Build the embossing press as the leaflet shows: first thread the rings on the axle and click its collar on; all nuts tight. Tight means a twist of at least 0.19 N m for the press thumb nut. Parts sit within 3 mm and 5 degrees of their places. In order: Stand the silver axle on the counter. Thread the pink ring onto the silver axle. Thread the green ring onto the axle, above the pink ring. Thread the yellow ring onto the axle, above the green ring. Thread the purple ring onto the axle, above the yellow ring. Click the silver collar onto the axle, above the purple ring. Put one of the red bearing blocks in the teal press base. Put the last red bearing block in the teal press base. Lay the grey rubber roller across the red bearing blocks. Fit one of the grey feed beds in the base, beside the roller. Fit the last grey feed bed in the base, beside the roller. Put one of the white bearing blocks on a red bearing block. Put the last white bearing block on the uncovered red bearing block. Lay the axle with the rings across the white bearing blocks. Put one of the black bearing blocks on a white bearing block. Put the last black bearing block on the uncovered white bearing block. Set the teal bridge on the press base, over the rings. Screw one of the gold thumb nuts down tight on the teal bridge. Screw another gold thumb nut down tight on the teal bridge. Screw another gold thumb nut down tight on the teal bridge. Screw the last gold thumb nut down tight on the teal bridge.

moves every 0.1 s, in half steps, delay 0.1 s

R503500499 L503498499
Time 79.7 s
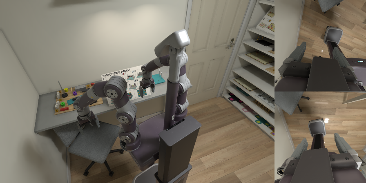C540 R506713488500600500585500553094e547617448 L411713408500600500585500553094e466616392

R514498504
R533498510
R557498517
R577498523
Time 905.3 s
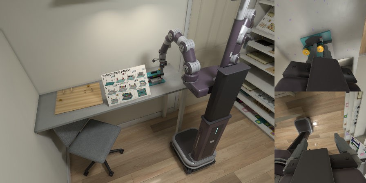C540 R733693613500600500594500534094e695601567 L548746611499600500480500402023e566633574

L499500497500570500500
L499498497500566500500
L501498498500538500500
L501498498500512500506
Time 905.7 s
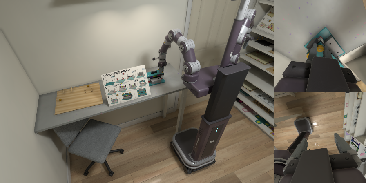C540 R733693613500600500594500534094e695601567 L548746611500600500442500419025e566633574

hold
hold
hold
hold
L501498498500502500514
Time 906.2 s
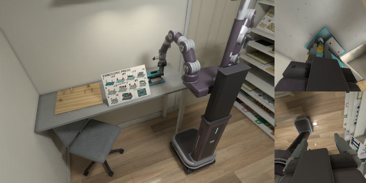C540 R733693613500600500594500534094e695601567 L548746611499600500442500419024e566633574

L501498498500502500512
hold
hold
hold
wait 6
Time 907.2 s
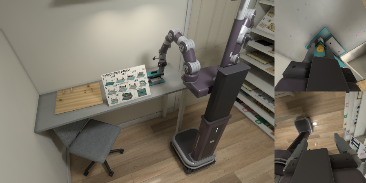C540 R733693613500600500594500534094e695601567 L548746611499600500441499419036e566633574

hold
L499500497500496500500
L497500497500478500500
L499498497502456501500
L501498498502432501500
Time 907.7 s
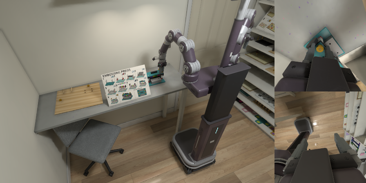C540 R733693613500600500594500534094e695601567 L548746611499600500456500410036e566633574

L501498496501414498500
L499498496501406498500
L499498497500402500500
L501498498500402500500
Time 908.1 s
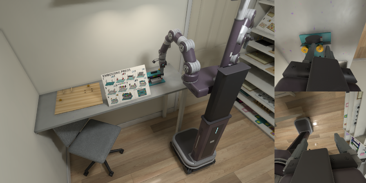C540 R733693613500600500594500534094e695601567 L548746611500600500524500403036e566633574

L501498498500402500500
L499498497500404500500
L499498497500404500500
L501500498500402500500
